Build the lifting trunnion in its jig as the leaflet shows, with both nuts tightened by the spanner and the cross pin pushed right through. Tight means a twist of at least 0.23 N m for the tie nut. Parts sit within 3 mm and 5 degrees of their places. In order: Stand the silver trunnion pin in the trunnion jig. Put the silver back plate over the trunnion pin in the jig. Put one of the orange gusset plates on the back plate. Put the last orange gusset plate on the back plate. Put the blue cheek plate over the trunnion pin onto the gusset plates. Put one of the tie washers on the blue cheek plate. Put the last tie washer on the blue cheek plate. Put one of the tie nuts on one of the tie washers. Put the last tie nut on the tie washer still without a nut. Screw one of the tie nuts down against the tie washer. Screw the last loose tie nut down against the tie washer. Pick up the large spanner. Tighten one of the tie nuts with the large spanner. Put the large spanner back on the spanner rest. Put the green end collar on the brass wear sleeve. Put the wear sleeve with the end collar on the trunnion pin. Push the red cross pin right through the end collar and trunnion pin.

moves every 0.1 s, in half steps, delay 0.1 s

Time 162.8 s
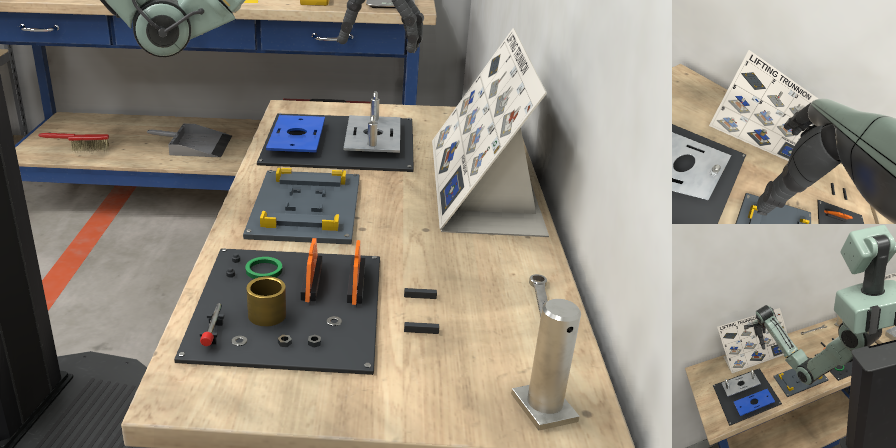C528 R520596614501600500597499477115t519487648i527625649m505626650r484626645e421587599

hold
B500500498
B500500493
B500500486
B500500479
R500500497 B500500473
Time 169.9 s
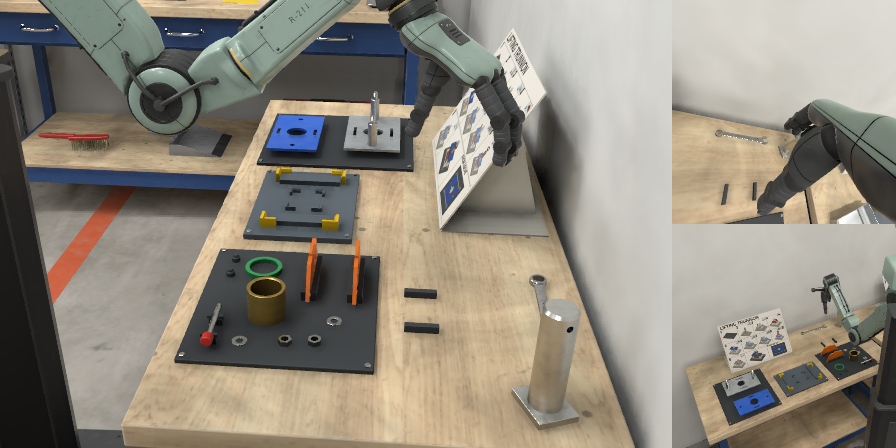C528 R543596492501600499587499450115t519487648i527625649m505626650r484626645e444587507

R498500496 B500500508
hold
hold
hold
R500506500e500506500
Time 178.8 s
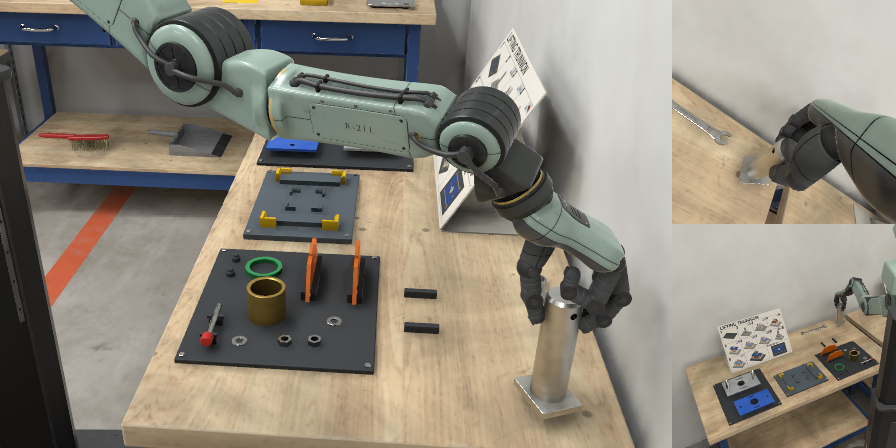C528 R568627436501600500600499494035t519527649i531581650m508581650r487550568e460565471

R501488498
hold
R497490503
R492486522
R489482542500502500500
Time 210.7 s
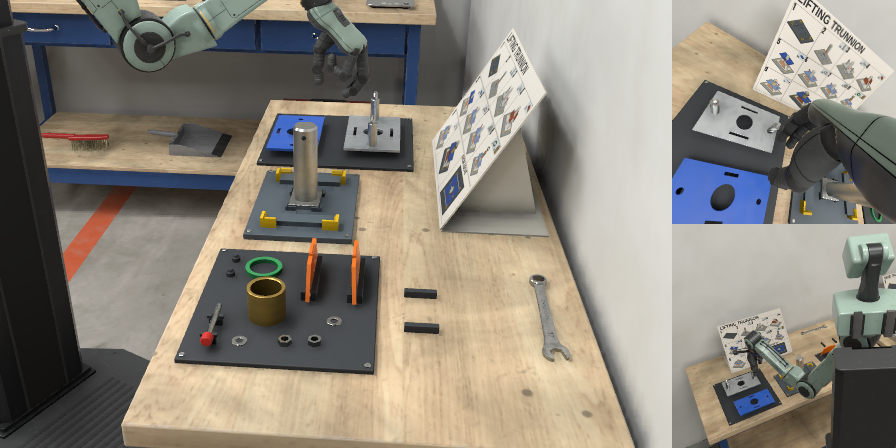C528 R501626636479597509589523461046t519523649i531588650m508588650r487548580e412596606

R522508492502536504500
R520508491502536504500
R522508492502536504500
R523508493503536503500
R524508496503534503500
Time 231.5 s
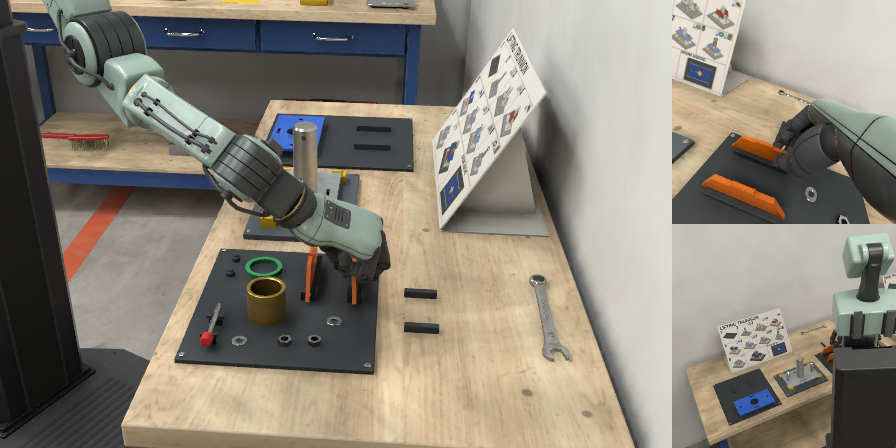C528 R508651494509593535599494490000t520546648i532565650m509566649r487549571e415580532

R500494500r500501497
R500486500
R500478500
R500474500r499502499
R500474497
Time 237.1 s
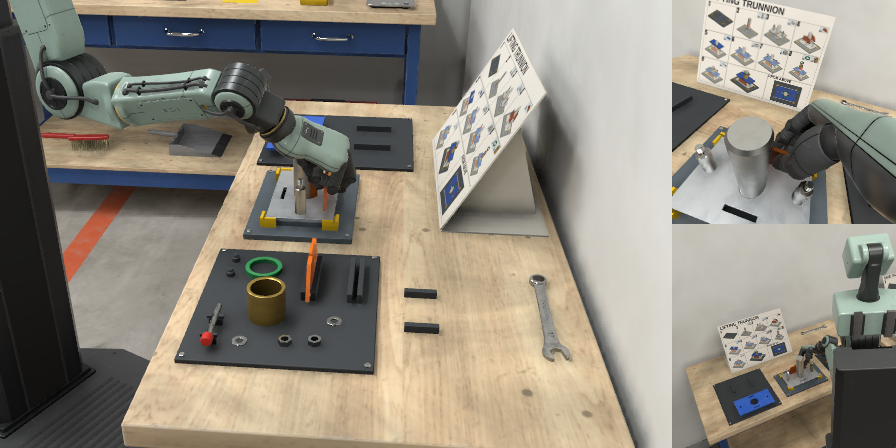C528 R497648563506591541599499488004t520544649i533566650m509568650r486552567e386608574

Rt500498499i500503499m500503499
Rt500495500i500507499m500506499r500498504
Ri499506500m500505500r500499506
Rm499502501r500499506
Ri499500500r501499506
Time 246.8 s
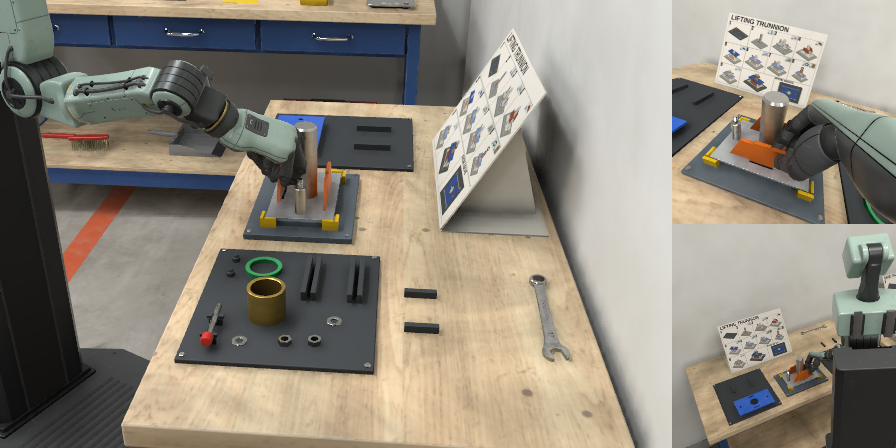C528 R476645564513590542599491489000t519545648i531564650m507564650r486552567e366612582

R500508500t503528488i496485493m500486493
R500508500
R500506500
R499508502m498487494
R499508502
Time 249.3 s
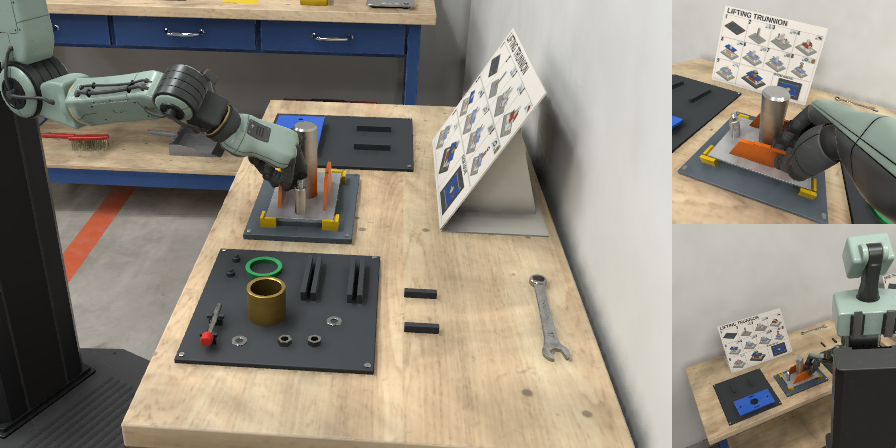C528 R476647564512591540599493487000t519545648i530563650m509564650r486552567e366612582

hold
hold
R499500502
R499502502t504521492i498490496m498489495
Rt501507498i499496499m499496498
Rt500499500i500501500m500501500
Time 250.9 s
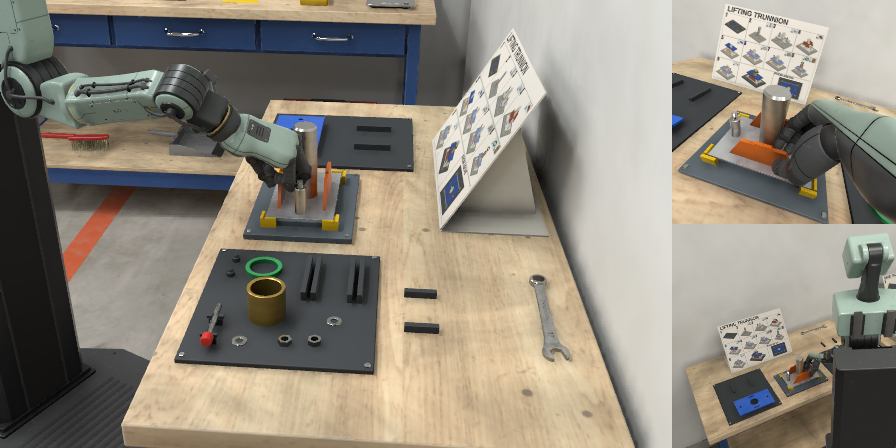C528 R476648564512591540599493487015t519538648i530572650m508573650r486550576e366612583

hold
hold
R496480492
R492460481i501501501
R490444471
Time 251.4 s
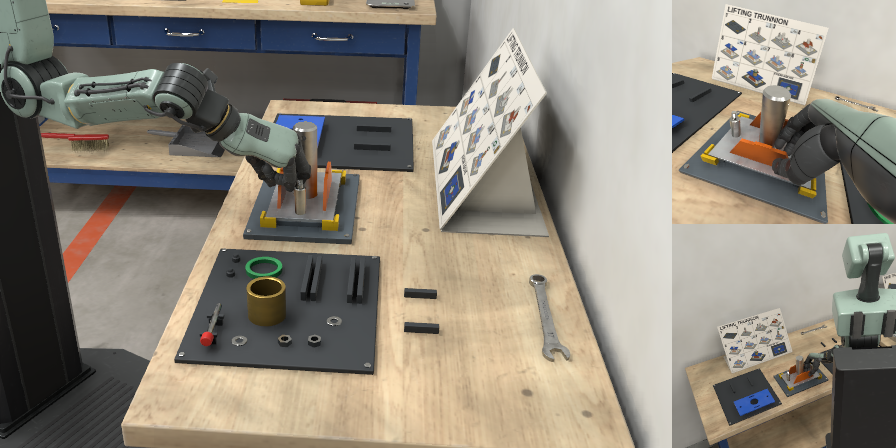C528 R476644563512591540599493487015t519539648i530573650m508573650r486548579e366612582

R488434470i500499500
R483424483499500502500
R475422508496500502500
R471442546490498502500
R470466578487498503500
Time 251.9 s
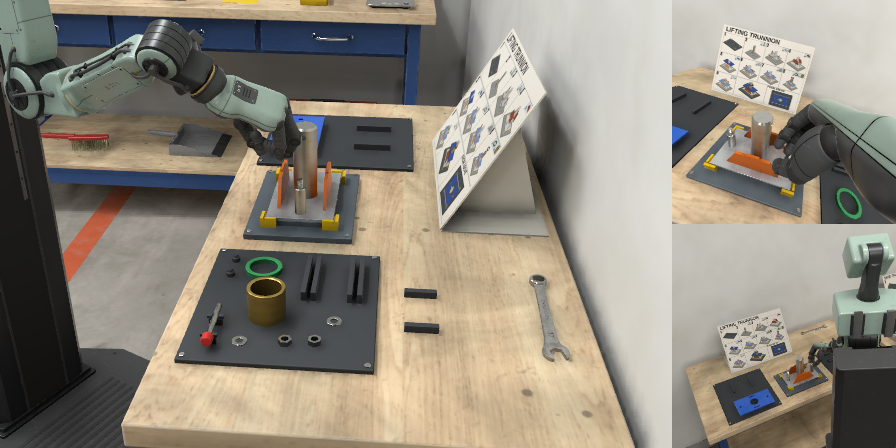C528 R471626560512592537599492487015t519539648i531573650m508573650r486548579e367611582

R473488594487498503500
R477500598489498504500t500499501i500501500m500501500
R485508594490498502500t500495501i500505500m500505500
R492512586492498501500t500492500i500508500m500508500
R497514583493498502500t500490500i500510500m500510500
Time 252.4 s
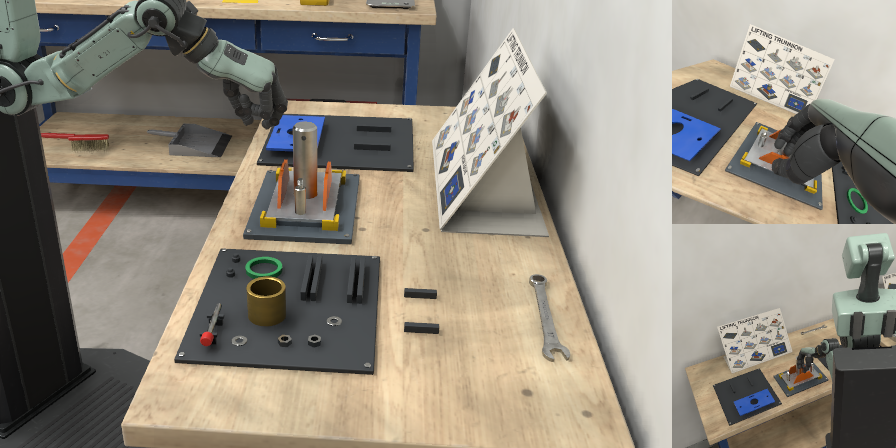C528 R464624585509596526599493489021t519536649i531576650m508576650r486548579e354611586

R501514584493498502500t500489500i500511500m500510500
R504518583493498502500t500489500i500511500m500510500
R505522582490498502500t500489500i500511500m500511500
R510522583490498502500t500489500i500510500m500511500
R513524585493498502500t500489500i500510500m500511500
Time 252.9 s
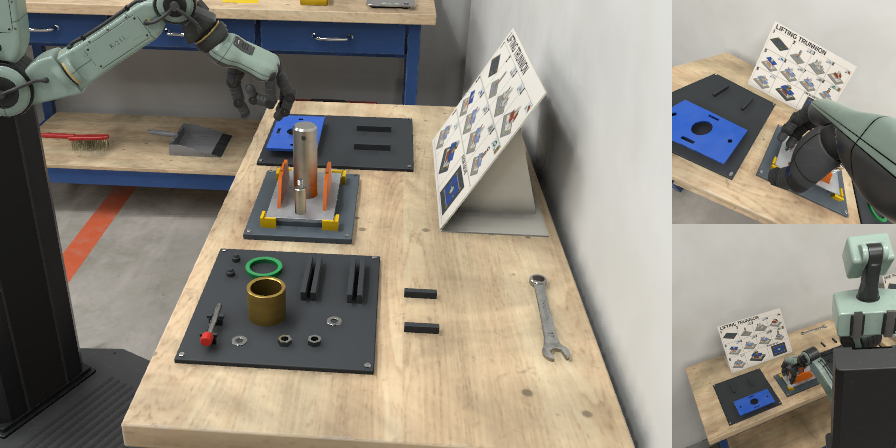C528 R465629608506598517599495491055t519519649i531594650m508593650r486548579e356611583

R516528591492498504500t501489500i500510500m500510500
R520532596490498502500t501489500i500511500m500510500
R526538598490498502500t500489500i500511500m500511500
R531544598489498504500t500489500i500511500m500511500
R536548592489498504500t500489500i500510500m500511500
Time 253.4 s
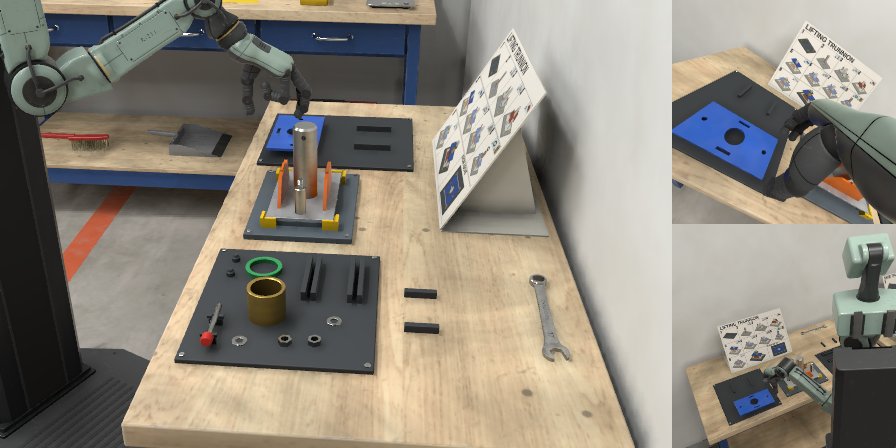C528 R470639634503600507600497492091t519501649i531611650m508611650r486548579e370611589

R537548582492498504500t500490499i500508500m500510499
R532540559494498501500t500492498i500508499m500509499
R521528538497500500500m500506500
R510514516i500503499
R503504503
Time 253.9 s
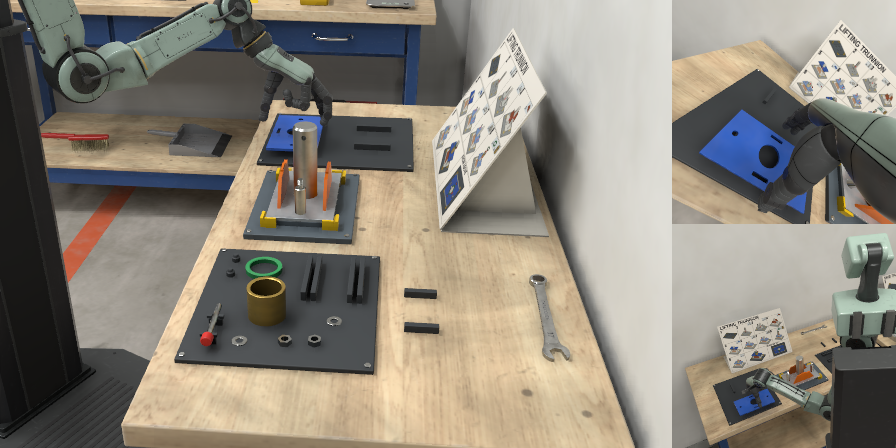C528 R478649651501600500600499493115t519488647i531625649m509625650r486548579e381609598

hold
hold
hold
hold
hold
hold
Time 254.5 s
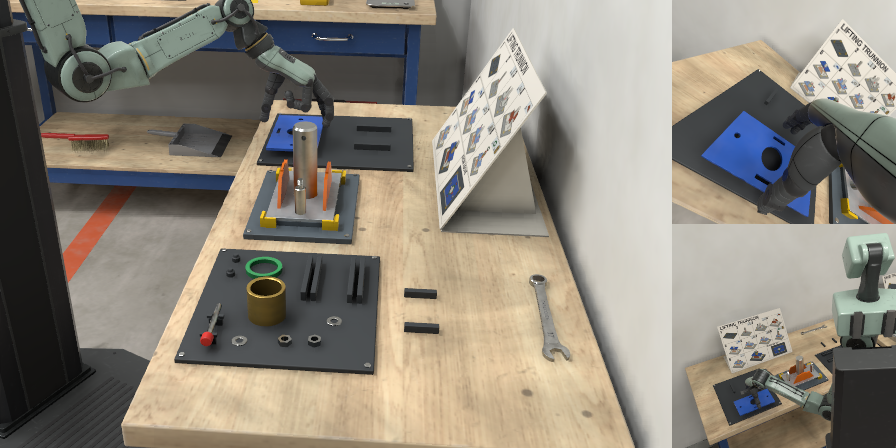C528 R478649651501600500600499493115t519487647i531625649m509626650r486548579e380609598

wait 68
R502514504498498499500
R504530508
R503534505
R502530501
R498518499
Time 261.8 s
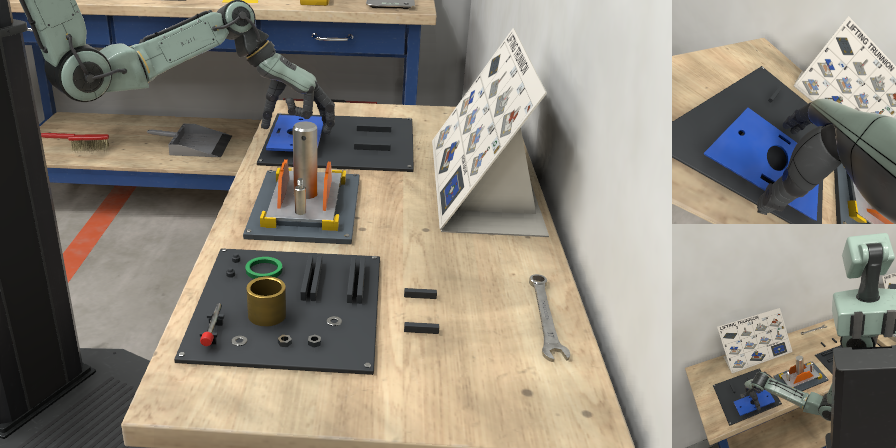C528 R479655652501600499600498494115t519487647i531625649m509626650r486548579e380609598

R498506499
hold
hold
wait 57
R500502500
hold
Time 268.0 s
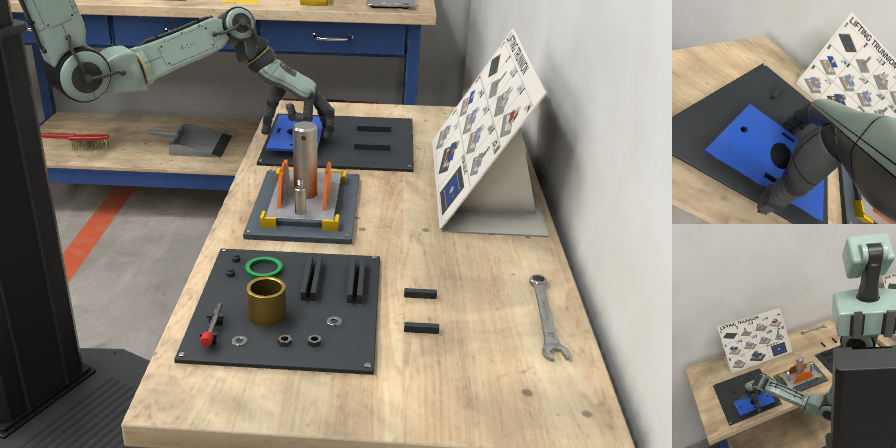C528 R479657652502600500600498494115t519487647i531625649m509626650r486548579e380609598

R501502498
Rt500507502i500495501m500498500
R500500500t500510502i500492501m500495500
Ri500493501
Rt500499500i500495500m500495500
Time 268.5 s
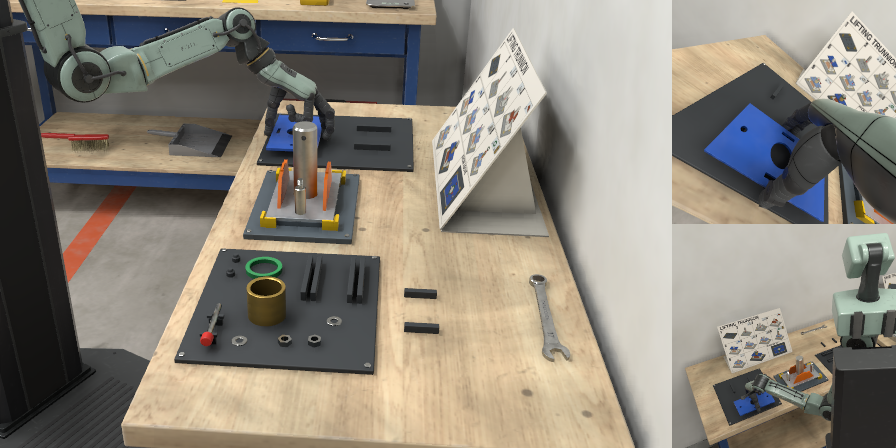C528 R479657652502600500600498494107t519494649i531619650m508622650r486548579e380609598

Rt500499500i500501500m500495500
Ri500501500m500495500
Rm500495500
Rt500509502i499494501m500497500r500501499
Rt500518503i499490502m500493501r500500497
Rt501525503i499487502m500488500r500500496
hold
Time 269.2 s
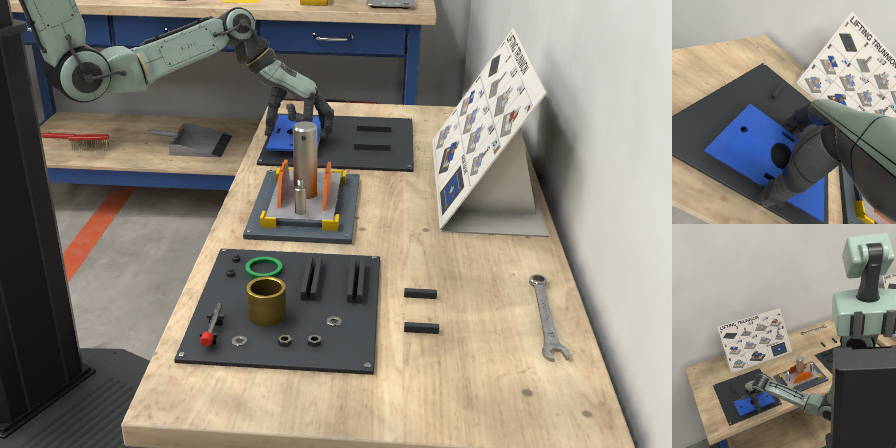C528 R479657652502600500600498494103t519495649i531617650m508617650r486548577e380609598

R500498500r500500497
R500490500r500500497
R498480499r500500497
R500472500500500500500t500523502r500501497
R500472500
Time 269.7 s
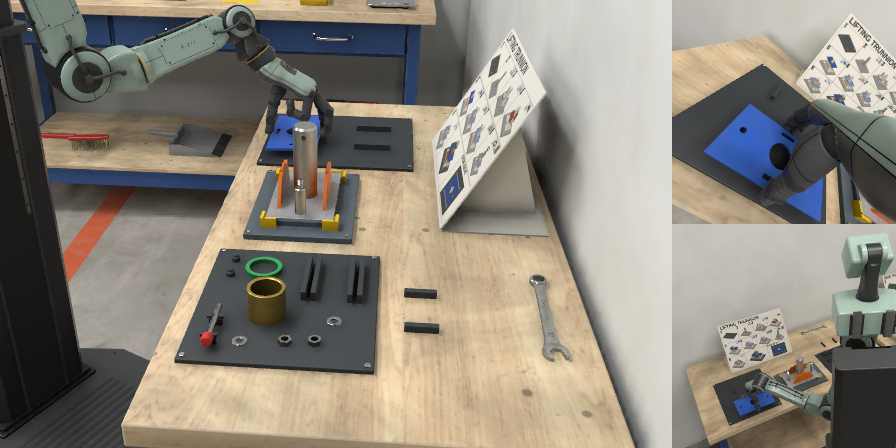C528 R479654652501600500600499494082t520509651i530611651m508611650r486549572e381609598

R498490499t500513499i500491500m500493500r500501497
Rt500508498i500494499m500495499r500501497
Rt501507498i500494499m500494499
R500500500t501516495i500483497m499483498r500502499
Rt501516495i500483497m499483498r500502499
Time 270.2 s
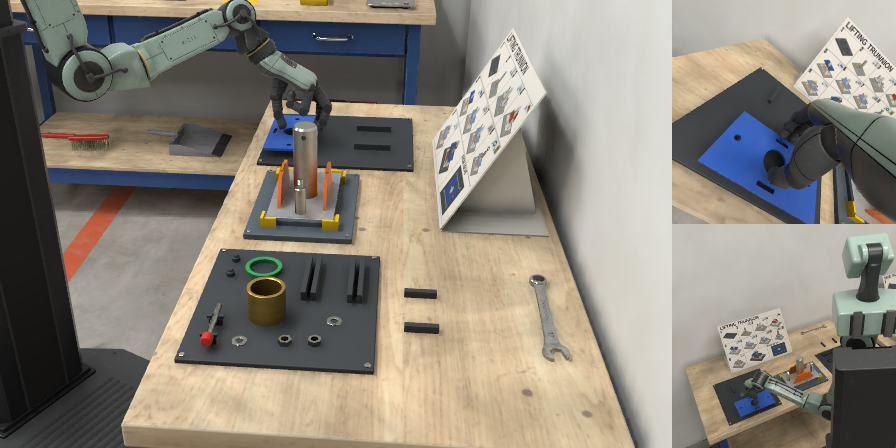C528 R479653652501600499600499494048t521528649i530595650m508597649r486551568e381609598

Rt501515496i500484498m500484498
Rt500510498i500490499m500489499
Rt498487504i501504502m501504503r500498506
Rt498488504i501504502m500504503r500496512
Rt499494503i501500501m500500502r500497511
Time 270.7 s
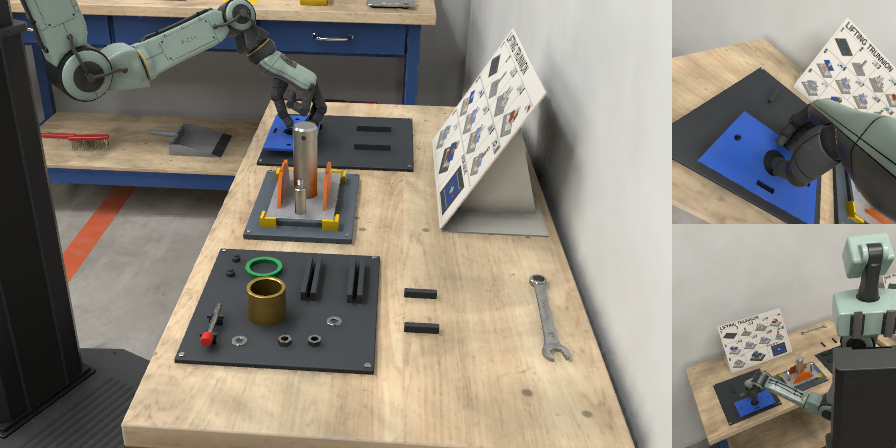C528 R479653652501600499600499494034t520532648i531584650m508586650r487549574e381609598

Rt500500501i500498500m500498500
R500492500t500494500i500504500m500503500
R500478500t500489500i500509500m500508500
R500478500t500488500i500511500m500510500
R498490499t500488500i500511500m500510500
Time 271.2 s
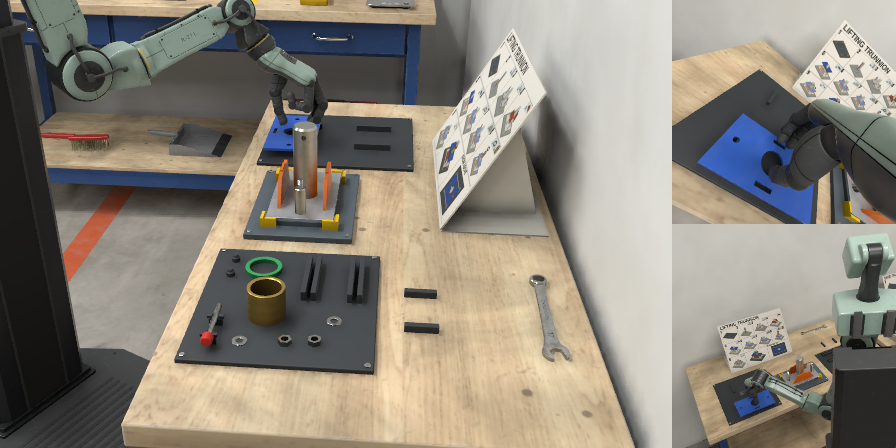C528 R479649652501600500600499494049t519522649i531590650m508591650r486548580e381609598

Rt500489500i500511500m500510500
Rt500489500i500510500m500510500
Rt500489500i500510500m500511500
Rt500489500i500510500m500511500
Rt500489500i500511500m500511500
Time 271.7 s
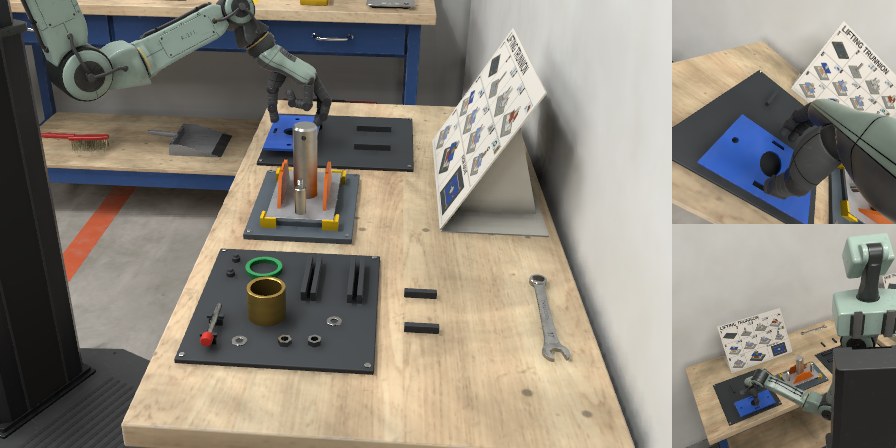C528 R479649652501600499600499494084t519505649i531608650m508608650r486548580e381609598

Rt500489500i500511500m500510500
Rt500489499i500510500m500510500
Rt500490498i499506500m500510500
Ri499504500m500507500
Ri500504499
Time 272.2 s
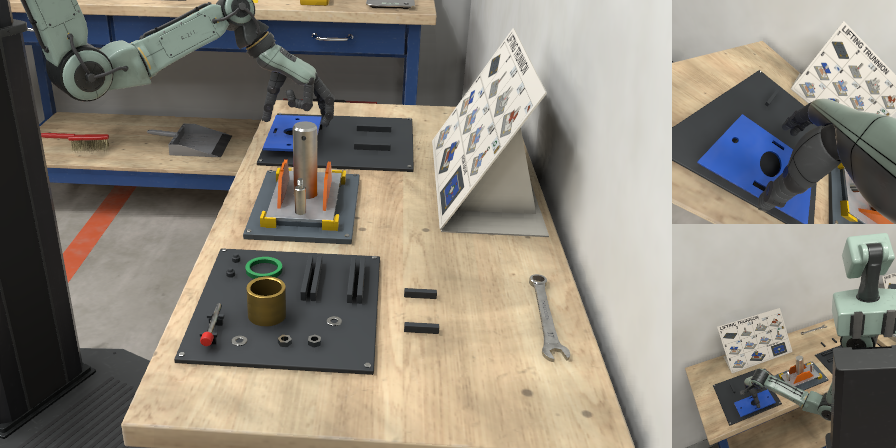C528 R479649652501600499600499494115t519488648i530623650m508624650r486548580e381609598

hold
hold
hold
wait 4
R492518501503502500500
R486534501
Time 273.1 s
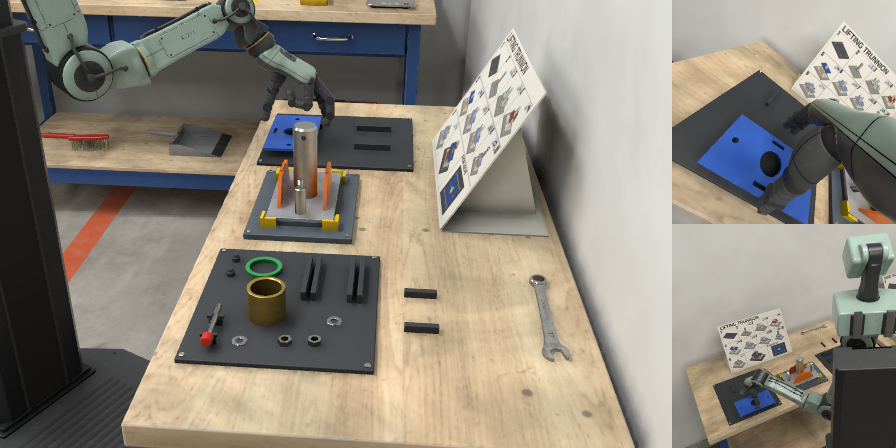C528 R479649652501600500600499494115t519487647i531625649m508625650r486548580e380609598

R488538498500500500500
R497534497
R498522499
hold
hold
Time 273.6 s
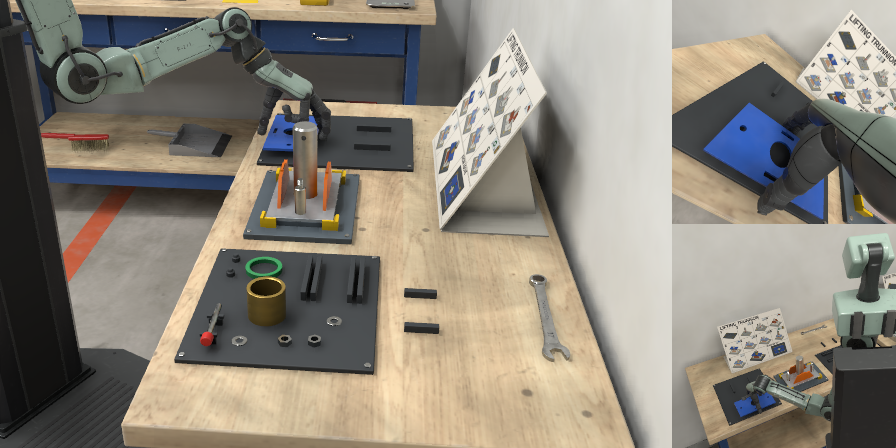C528 R477658651501600500600499494115t519487647i531625649m508625650r486548580e379610597

hold
R502498501
R502498504
R502498504
hold
hold
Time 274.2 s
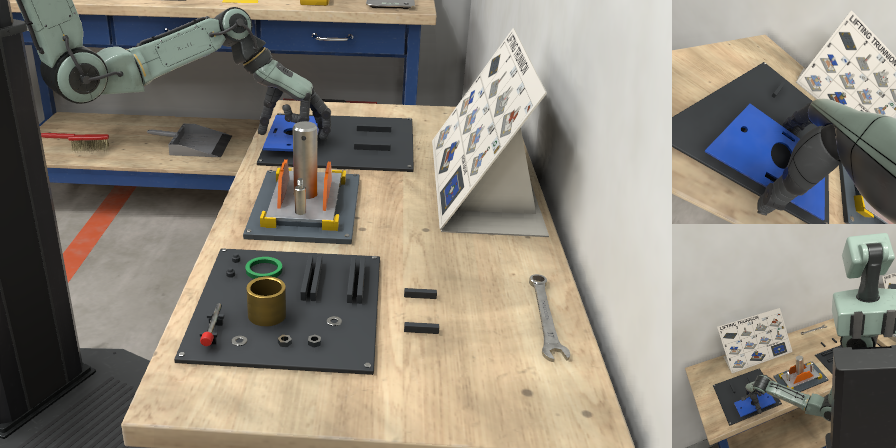C528 R477657652501600500600499493115t519487647i531625649m508625650r486548580e379609597

Rt500508502i500497501m500497500
Rt500510502i500495501m500496500
Rt500508501m500496500
Rt500502500i500496500m500496500
Rt500498500i500496500m500496500
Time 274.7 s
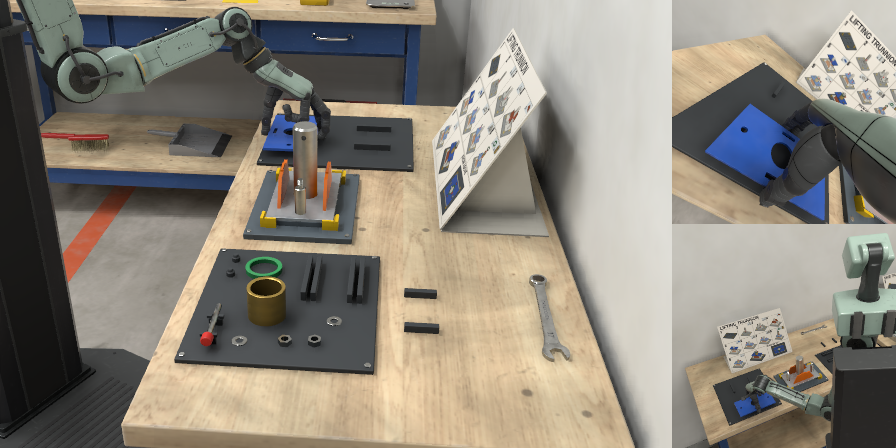C528 R477657652501600500600499493107t519495649i531620650m508620650r486548580e379609597

Ri500501500m500496500
Rt500506501i500499500m500499500
Rt501516502i500494501m500495500r500501497
Rt501524502i499489502m500490500r500500496
Rt501524502i499488502m500488500
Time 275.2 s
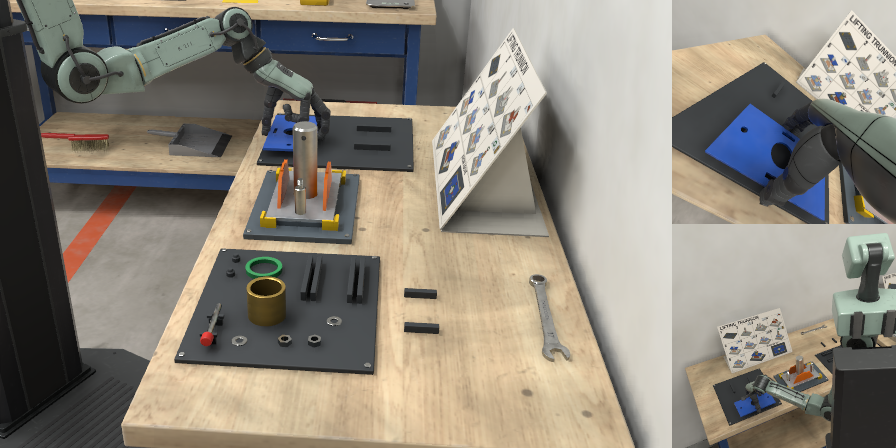C528 R477657652501600500600499494103t519496649i531619650m508619650r486549577e379609597

Rm500487500r500500497
Rr500500497
Rr500500497
R500494500t500524501r500501497
R500484500r500501497
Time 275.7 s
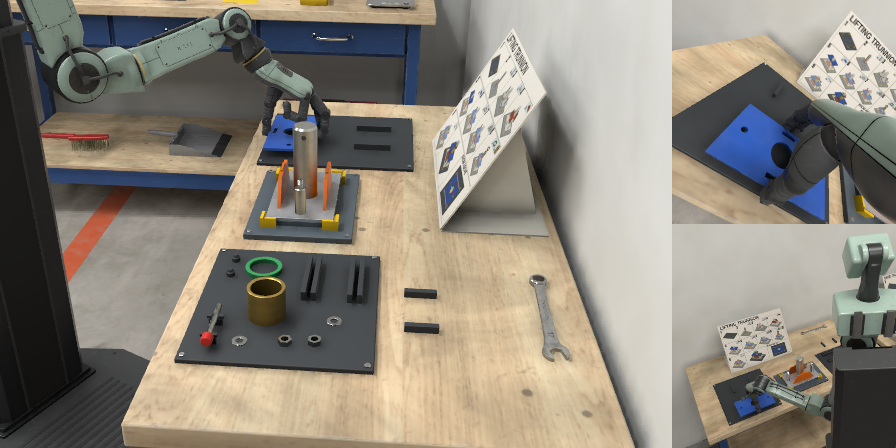C528 R477657652501600500600499494103t519497649i531618650m508618650r486549572e379610597

R500476500
R503470500r500501497
R501474498
R500478500
Rr500502498
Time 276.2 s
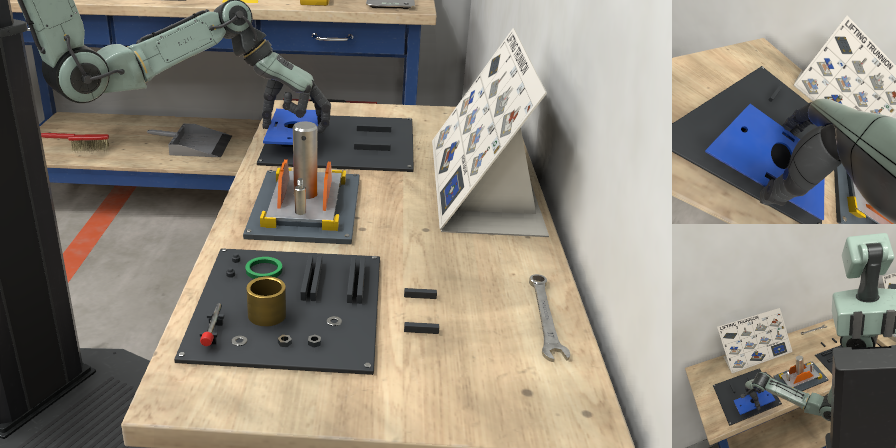C528 R477653652501600500600499493103t519497649i531618650m508618650r486550569e379609597

hold
hold
R498478499
R498460496
R501442493
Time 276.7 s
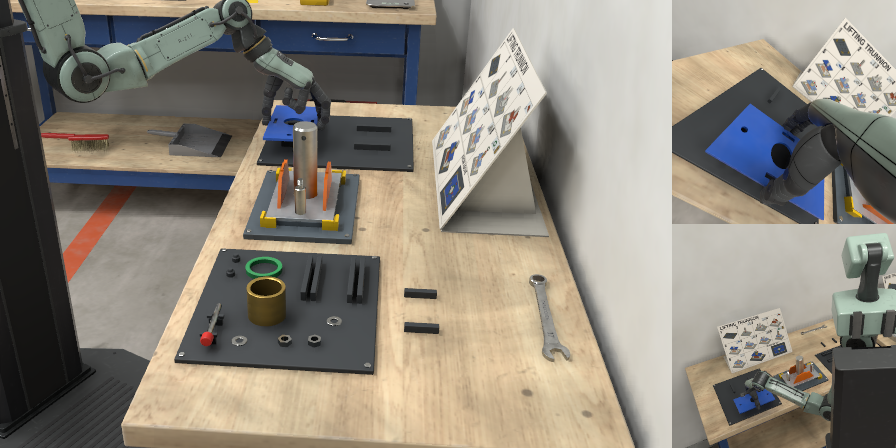C528 R477649652501600500600499494103t519497649i531618650m508618650r486552567e380609598

R501432486
R500422469
R499418450
R504426431
R511440416
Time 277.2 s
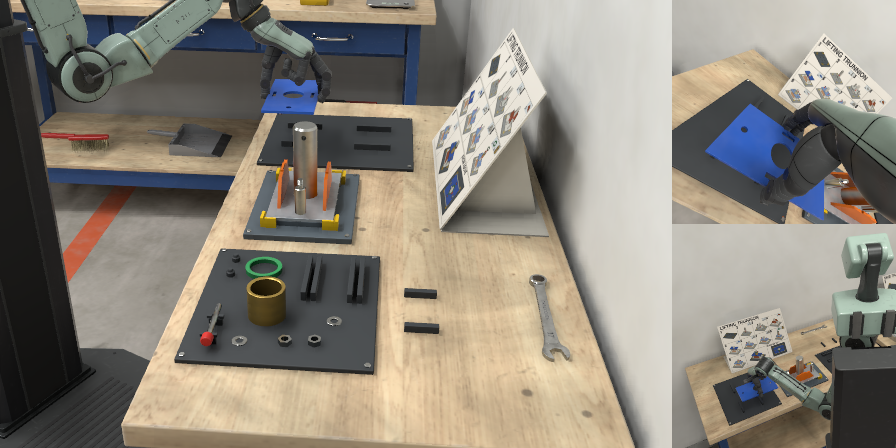C528 R478630641502600501600498494102t519497649i531618650m508618650r486552567e381609596

R512452406
R509456404
R506460404
R505464406
R507472405
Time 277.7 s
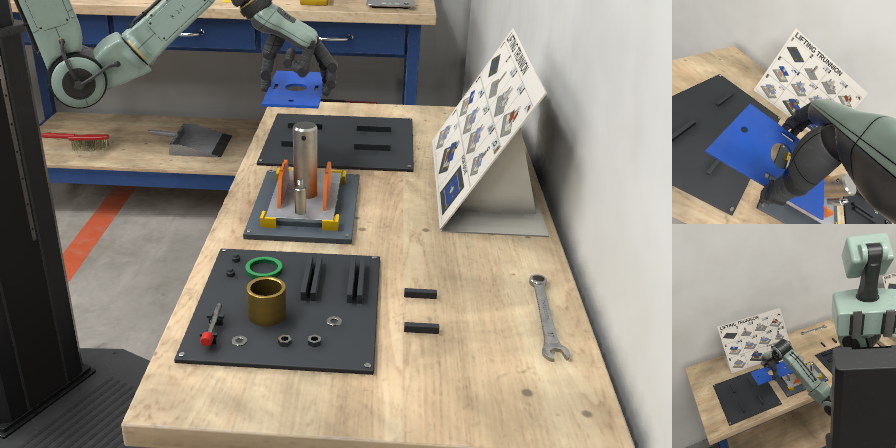C528 R481619615501600501600499494102t519497649i530618650m508618650r486552567e382610590

R509478404
R511478401
R514480398
R515482399
R514488403
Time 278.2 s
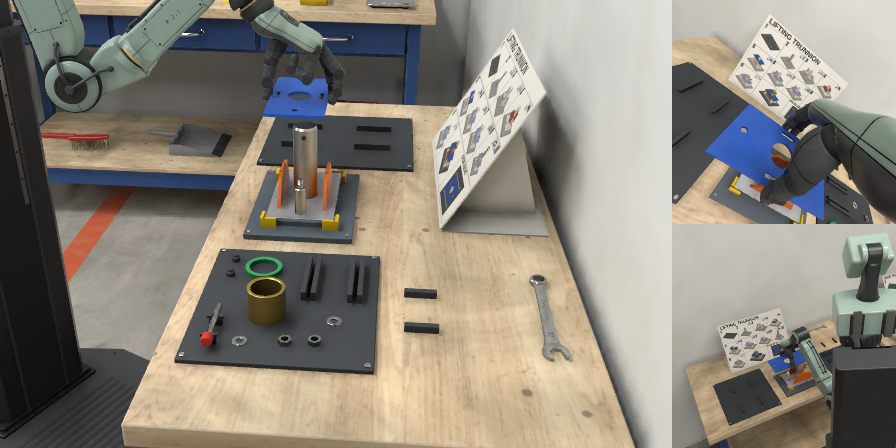C528 R484615588501600501600499494102t519497649i530618650m508618650r486552567e385609584

R512496419496502499500
R508506437
R503512461
R500514484
R500508497
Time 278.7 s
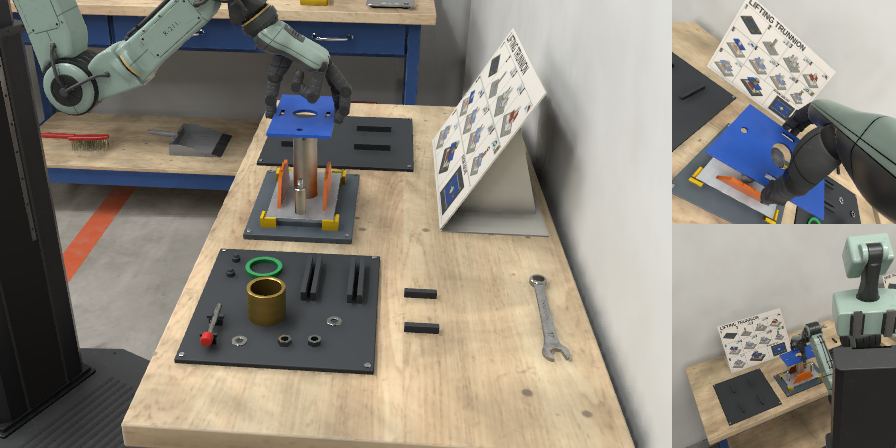C528 R487619573501600500600499493102t519497649i530618650m508618650r486552567e385609581

hold
hold
hold
hold
R497494500
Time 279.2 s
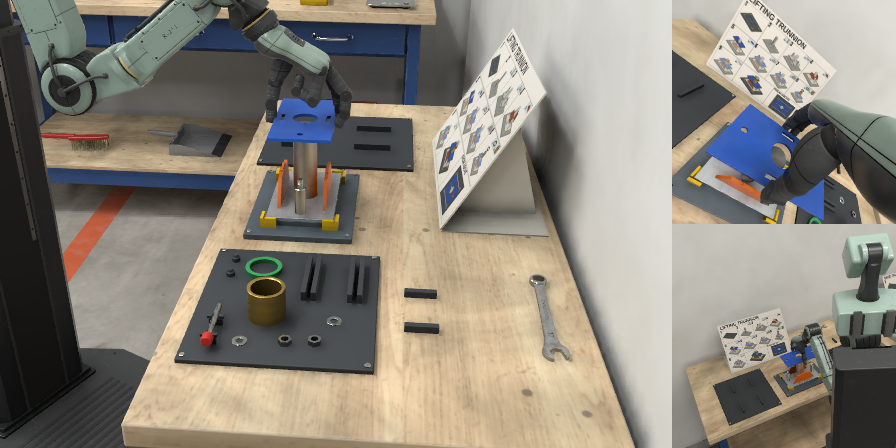C528 R487619573501600499600499493102t519497649i530618650m508618650r486552567e385609581

hold
R497492500
hold
hold
hold
R500500503
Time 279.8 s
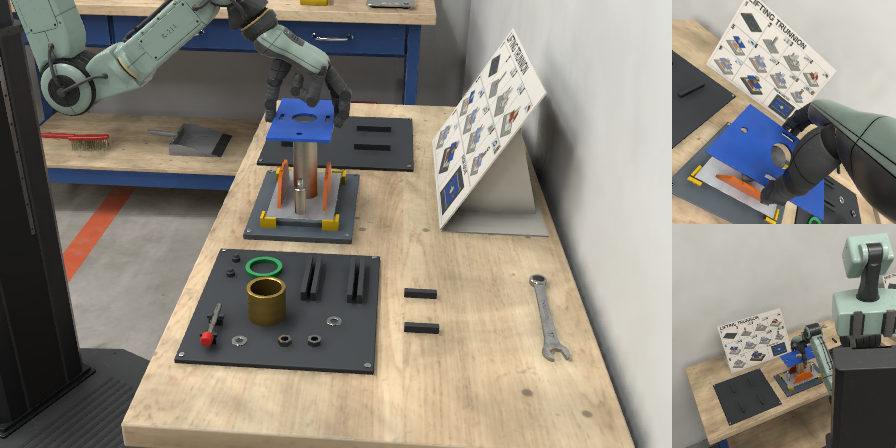C528 R486619573501600499600499493102t519497649i530618650m508618650r486552567e385609581

R501506506501500498500
R499512504
R497514503
R499514502
R500518500
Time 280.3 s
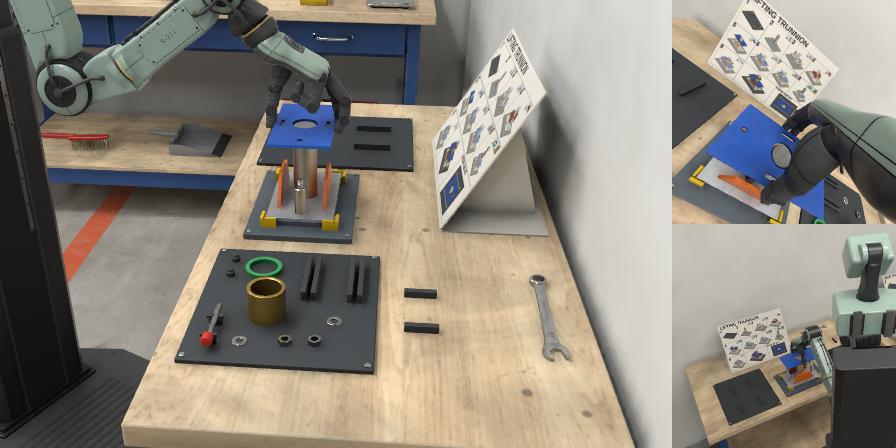C528 R487623573502600500600498493102t518497649i530618650m508618650r486552567e382610582

R500534500
R500548500
R498548499
R498536499
R497518500
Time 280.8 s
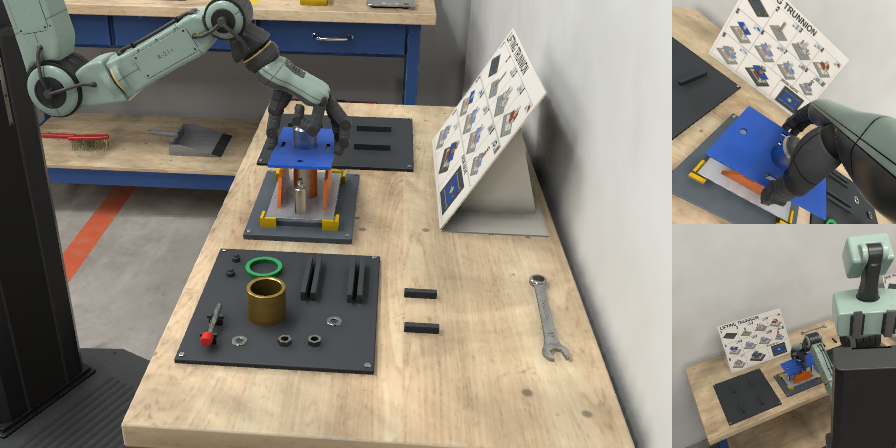C528 R487635573502600500600498493102t519497649i530618650m508618650r486552567e377611582

hold
hold
hold
R500494500
R500498500
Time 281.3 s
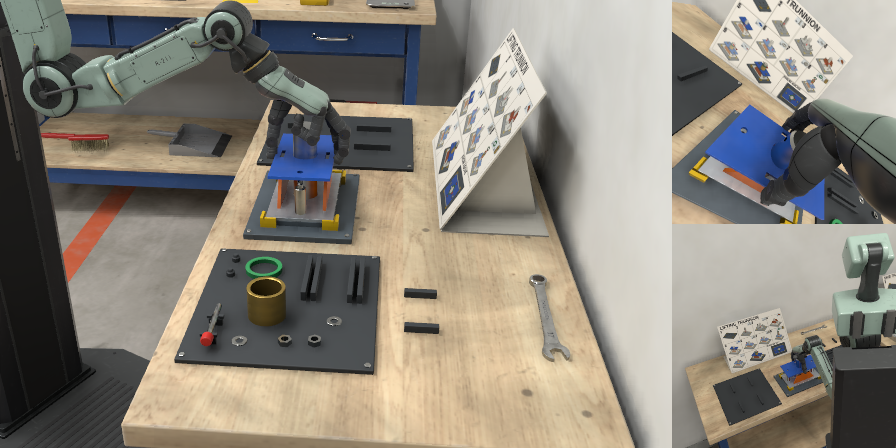C528 R487637573502600500600498493102t519497649i530618650m508618650r486552567e376611582

R498502499
R498504499
R497504500501500498500t502523502i501489502m499488500
R497504500
R499504502
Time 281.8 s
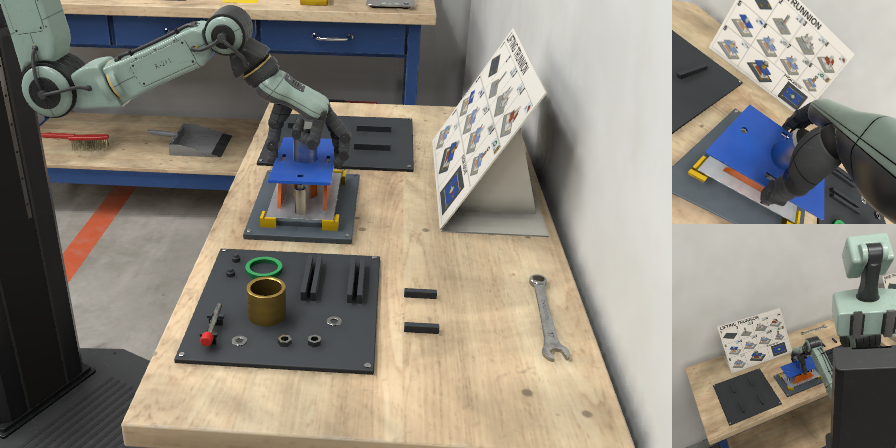C528 R486639573502600500600498493103t519496649i531618650m508618650r486552567e375611582

R500502503
R500502503
R500504503
R499506502
R499506502
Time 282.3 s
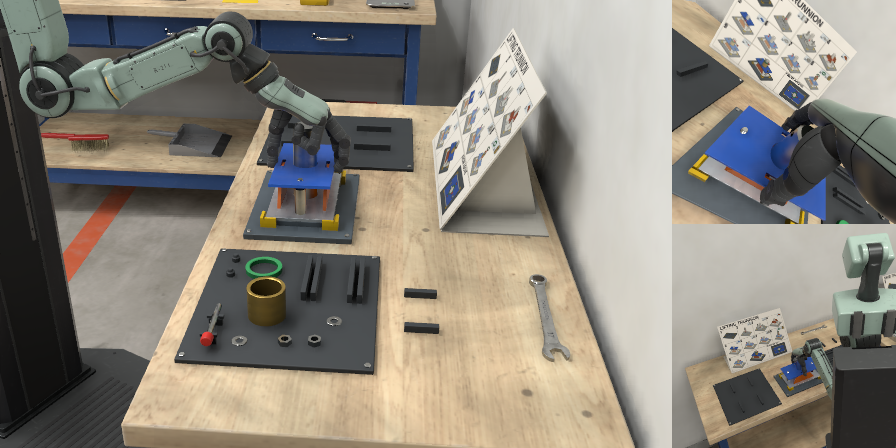C528 R487642573502600500600498493103t519496649i531618650m508618650r486552567e374611583

R499506502
hold
hold
R500496500
hold
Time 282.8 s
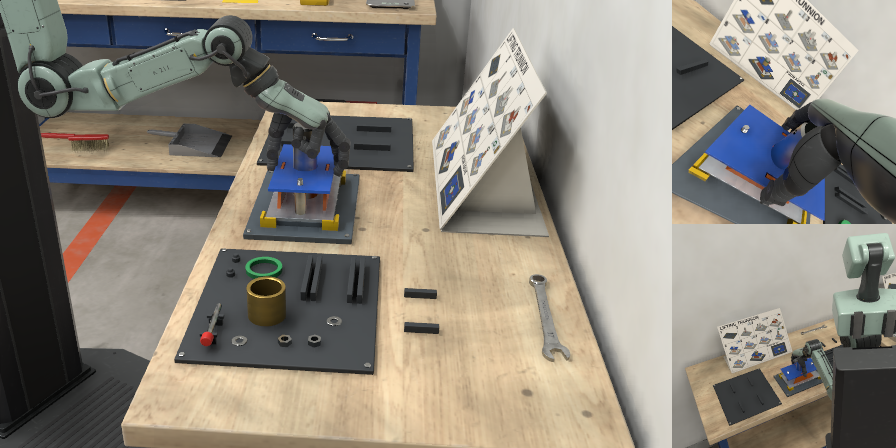C528 R487643573502600500600498493103t519496649i531618650m508618650r486552567e374611583

hold
hold
R500494500
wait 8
R500500500t501513501i499494501m500493500
Rt500501500i500499500m500499500
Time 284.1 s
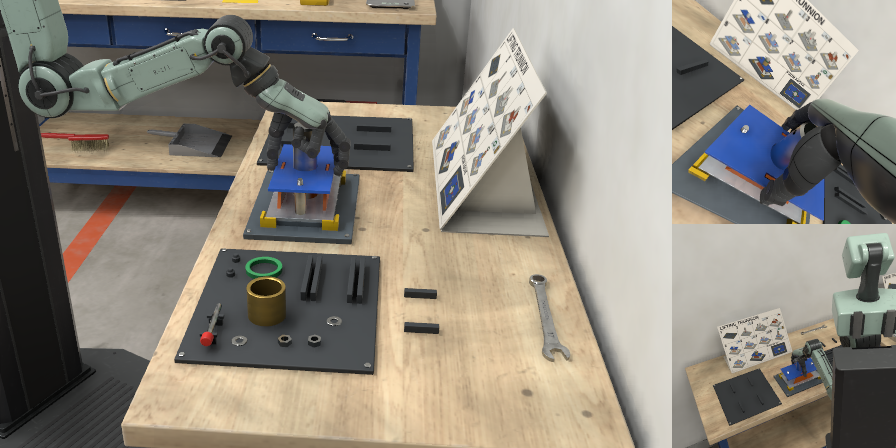C528 R487643573502600500600498493103t519496649i531618650m508618650r486552567e374611583

R497498500t500499500i500501500m500501500
Rm500501500
Ri500501500m500501500
Rt500500501m500501500
Rt500496500i500500501m500504500
Rt500494499i500501501m500507500r500498505
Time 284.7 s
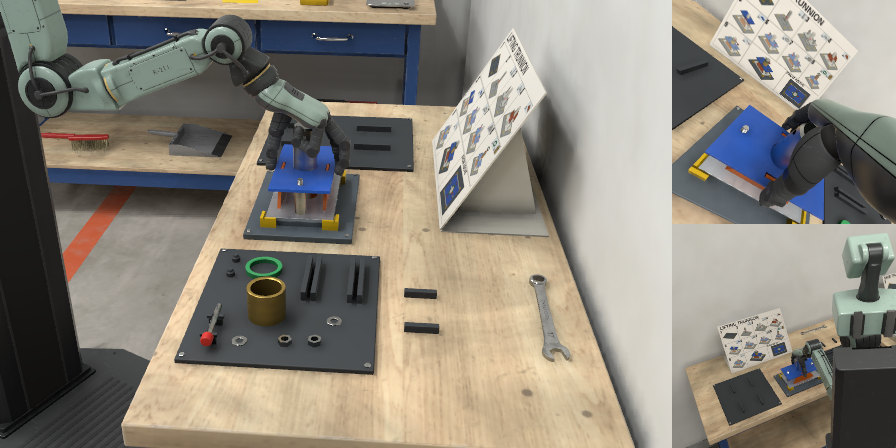C528 R487643573503600500600497493108t519493649i531620650m508621650r486552567e374611583

Ri500504499m500505500r500498506
Rt500497499m500502500r500499506
Ri500504499r500499506
Rr500499506
Rr500498505
